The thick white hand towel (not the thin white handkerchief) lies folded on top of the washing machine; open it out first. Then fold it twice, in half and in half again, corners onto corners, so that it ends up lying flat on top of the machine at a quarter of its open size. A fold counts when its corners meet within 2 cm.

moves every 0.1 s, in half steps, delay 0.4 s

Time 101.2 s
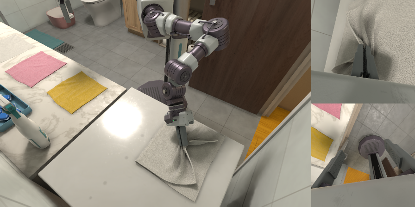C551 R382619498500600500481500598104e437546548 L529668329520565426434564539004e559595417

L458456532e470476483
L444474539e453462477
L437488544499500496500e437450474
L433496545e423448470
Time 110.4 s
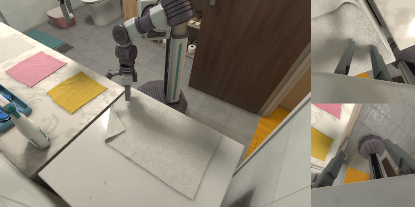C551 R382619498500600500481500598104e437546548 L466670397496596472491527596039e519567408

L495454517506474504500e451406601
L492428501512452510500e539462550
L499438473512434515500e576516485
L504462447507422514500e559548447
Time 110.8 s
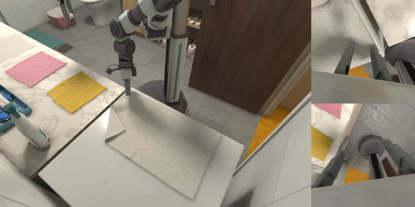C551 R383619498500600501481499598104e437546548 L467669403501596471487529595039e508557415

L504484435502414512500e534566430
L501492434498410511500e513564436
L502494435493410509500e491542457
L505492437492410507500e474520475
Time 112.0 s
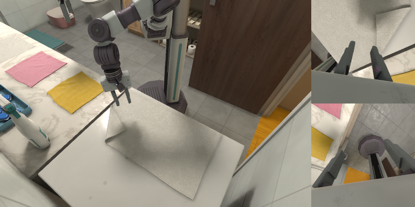C551 R382619498500600500481500598104e437546548 L467655372517597482405512472039e505559412

L496520476492490503500
L488544449485480505500
L488558436482478504500
L486560439482478504500
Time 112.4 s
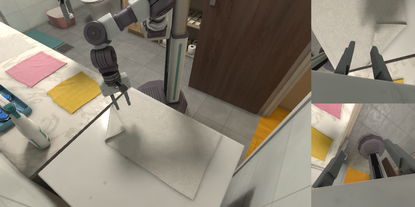C551 R382619498500600500481500598104e437546548 L467654369519596482409510459039e502560411

L493550462486484503500
L497540486492494503492
L499524498
L497514499498500501482
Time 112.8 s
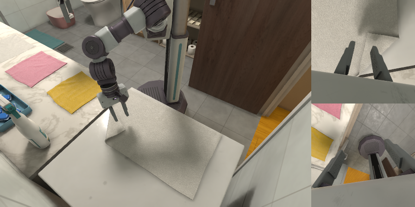C551 R382619498500600500481500598104e437546548 L465664358520595476416504447039e497566406

L494506496
L494504494500500500487
L494502494
L494502496500500500492
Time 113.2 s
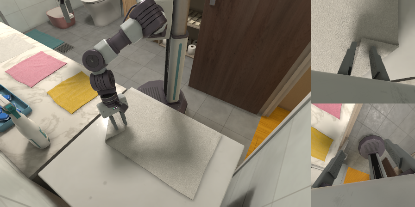C551 R382619498500600500481500598104e437546548 L464672354520594472418500442028e494573403

L494500496500500500495
L494500496
hold
hold
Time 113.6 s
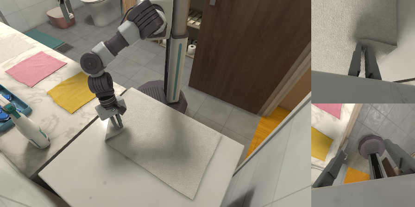C551 R382619498500600500481500598104e437546548 L462673353520594472418501442010e492574402

hold
L493472505505518492500
L481450507510534480500
L469446507511546471500
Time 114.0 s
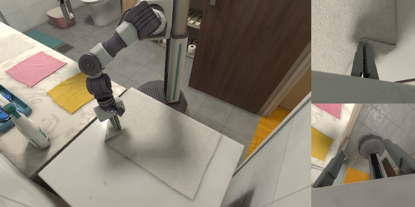C551 R382619498500600500481500598104e437546548 L461674352521594473419501442004e490575402

L462458507509552467500
L456470503504556464500
L456484501500558466500e424512525
L455496499497558469500e446522511
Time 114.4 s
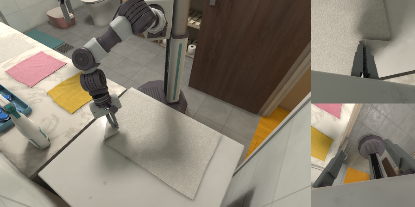C551 R383619498500600500481500598104e437546548 L458667352525593473411511457004e485571405

L455508499497558474500e459526504
L453520500494556477500e467528501
L451528501493554481500e471528498
L452532502494552483500e474526499
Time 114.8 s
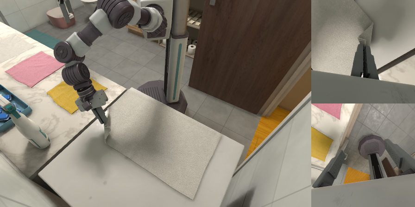C551 R382619498500600500481500598104e437546548 L448662352535586463407537497004e467569412

L456530503493548486500e481528494
L473518501495530491500e490520495
Le495510498
L501496502498502501500
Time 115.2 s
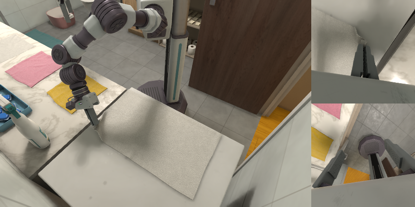C551 R382619498500600500481500598104e438546548 L438667352530579446420552531004e460574412

hold
hold
hold
L501494504500500500508
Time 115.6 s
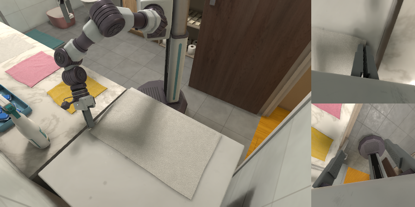C551 R382619498500600500481500598104e437546548 L433671352525575439431558543004e458577412

L500490506501500502522
L492480513504498505500
L488468519507494512521
L492442518513480529500
L507422508515462541507
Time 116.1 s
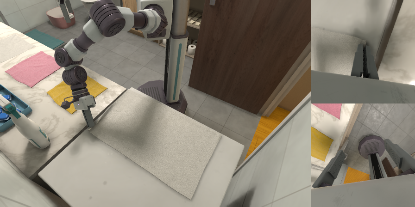C551 R382619498500600500481500598104e437546548 L433671352524575439431558543005e458577412

L540426481511444543500
L574448456505432538500e559492481
L591476440498430529500e543504482
L595494434494434519500e521510486
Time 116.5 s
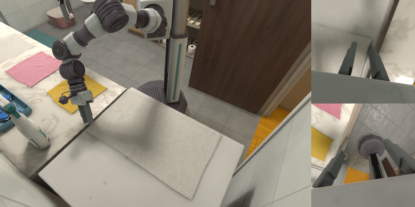C551 R382619498500600500481500598104e437546548 L430664355520581444422547541032e464572411

L595502434492436513500e510520486
L597500433490436512500e502528482
L601502434489436510500e495538481
L598502435486438509500e484538485
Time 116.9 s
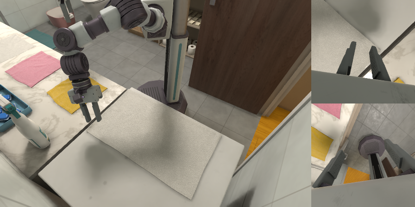C551 R383619498500600500481500598104e437546548 L444653346518588456402520500034e479569408

L593502439486442507500e473544484
L578498446488450507500
L547498470491470503500
hold
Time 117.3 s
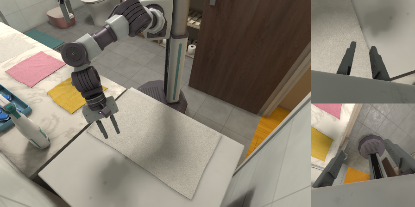C551 R382619498500600500481500598104e437546548 L464653332529588462412509454034e482574404

hold
hold
hold
hold
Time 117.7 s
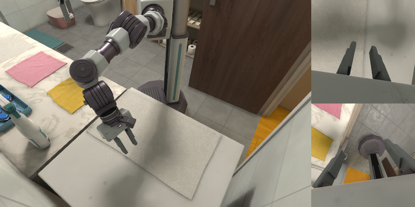C551 R382619498500600500481500598104e437546548 L480654321537587467433500425034e478582401

hold
L501500504
hold
hold
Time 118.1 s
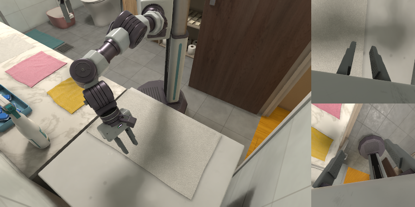C551 R382619498500600500481500598104e437546548 L480654321538586466433500425034e478582401

hold
L506528498500496500500
L506560494500492500500
L507574491500490500500
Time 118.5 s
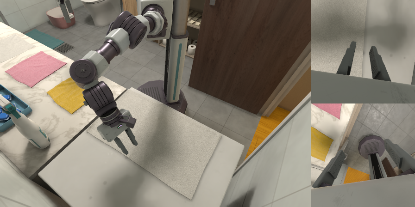C551 R382619498500600500481500598104e437546548 L480654321538586466433500425034e478582401

L504570492500492500500
L503554497
L503536503499498503493
L505518509
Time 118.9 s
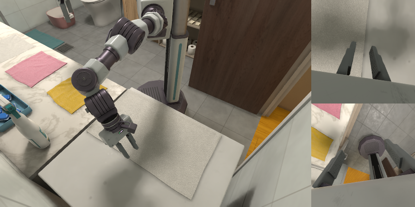C551 R382619498500600500481500598104e437546548 L480663319539586468436500423034e476587399

L508510510501500502485
L507510508
L506508506500502500490
L509508507
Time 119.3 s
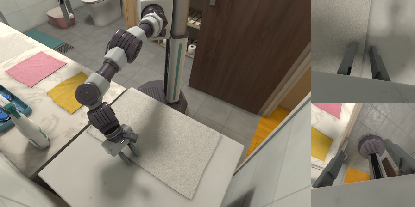C551 R382619498500600500481500598104e437546548 L481673318540586469439500421032e474596397

L509508507501500502493
L509510507501500502495
L509508507
hold
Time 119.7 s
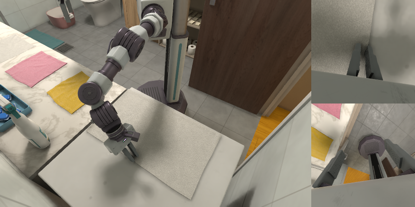C551 R382619499500600500481500598104e437546548 L482674320540586469438500421011e476595397

hold
L506508504
hold
L506504506500498500500
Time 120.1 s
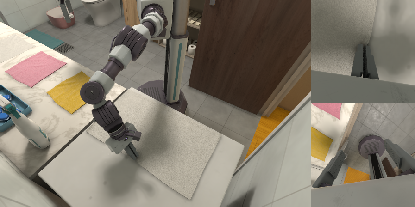C551 R382619499500600500481500598104e437546548 L483674320539586469438500421004e478593397

L506482511492498507500
L505456513484496514500
L506442521479496518500
L510442528476496517500e585446512
L511452530478496516500e575450520
L517460536479496518500e585458523
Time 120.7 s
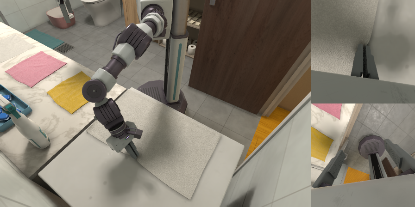C551 R382619498500600501481500598104e437546548 L483672321537586466439495421004e482591397

L526472542477498519500e592468524
L532478548477498519500
L539480560478498521500
L545486571478498521500
